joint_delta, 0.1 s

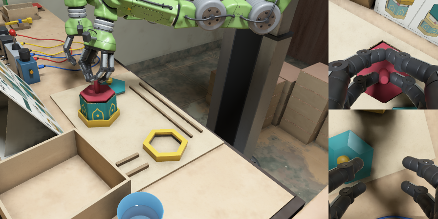R joints 7 18 40 59 126 153 132, 595 -222 144, 5 16 -99, 94 -33 -1, 48, tips 18 -32 147, 18 32 147, -18 32 147, -18 -32 146. L joints -32 24 55 25 123 110 -69, 641 -45 165, 38 20 -90, 46 -89 0, 0, tips 18 7 144, 18 -3 143, -18 -12 146, -18 16 146. Torso joints 700. Base. Camera 986 700 634, -53 -61 -58, -78 62 7

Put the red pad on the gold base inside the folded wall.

R500500500500500500500499t500500500i500500500m500500500r500500500 L500495500503503496499500t500486493i500520488m500529484r500470485 B500500500
